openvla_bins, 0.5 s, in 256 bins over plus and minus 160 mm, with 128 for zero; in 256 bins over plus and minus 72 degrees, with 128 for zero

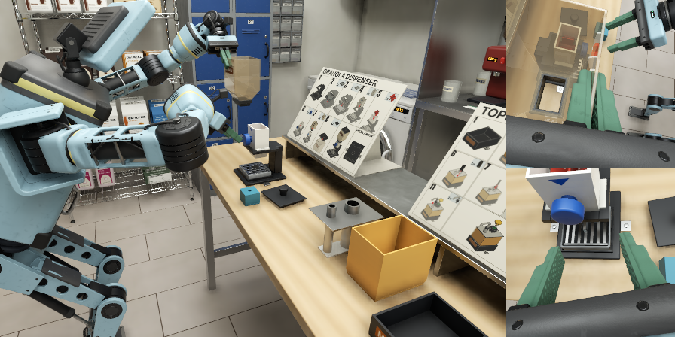R -68 -108 1110, 60 46 66, 56 34 -75, 58. L -90 -378 1221, 28 89 -35, -92 15 -36, 3. Base. Camera 542, 0 -91 -41

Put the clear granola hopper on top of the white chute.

177 178 85 128 89 110 133 152 170 86 128 128 128 0 128 128 128
